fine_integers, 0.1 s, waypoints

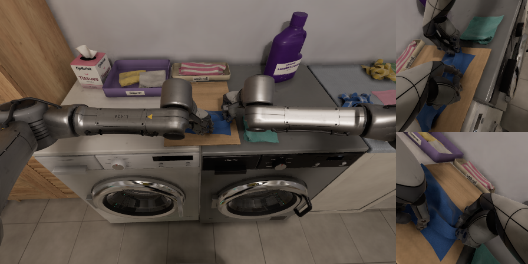R 647 -115 39, 1 1 -100, 97 24 1, 0, tips 18 47 132, 25 62 135, 7 60 134, -11 57 131. L 556 1 29, -16 11 -98, -81 55 19, 0, tips 27 -85 102, 31 -119 131, 5 -44 70, -11 -41 63. Base. Head 0 49. Camera 134 -1 552, 66 0 -75, 0 -100 0
64673,-11544,3911,19277,24744,190,0,1822,4734,13182,2480,6215,13505,692,6040,13411,-1115,5659,13138,55643,148,2947,14188,-26924,-2626,0,2725,-8538,10161,3105,-11876,13095,541,-4356,7013,-1064,-4071,6334,0,0,0,2,8514

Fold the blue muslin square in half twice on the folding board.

64359,-11336,3906,19441,24696,39,0,1815,5881,12718,2301,5104,13091,663,5660,13228,-1116,5653,13139,55618,193,2833,14235,-26821,-2716,0,2723,-8570,10272,3106,-11932,13082,555,-4337,6887,-1062,-4074,6324,45,-45,2,57,8583
